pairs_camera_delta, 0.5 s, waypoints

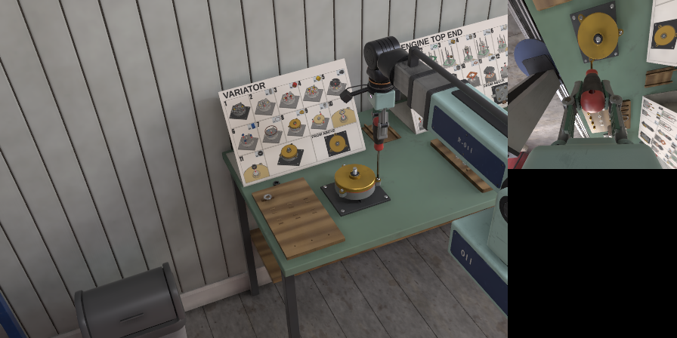R 339 -107 1536, 11 78 61, -14 -60 79, 31. Base. Camera 1120, -11 -78 -62

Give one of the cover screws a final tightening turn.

position x=-40 y=-36 z=+10 rotation rx=-3.0 ry=-22.0 rz=-17.4 grip=-9 | base forward=+0 left=+0 turn_left=+0.0
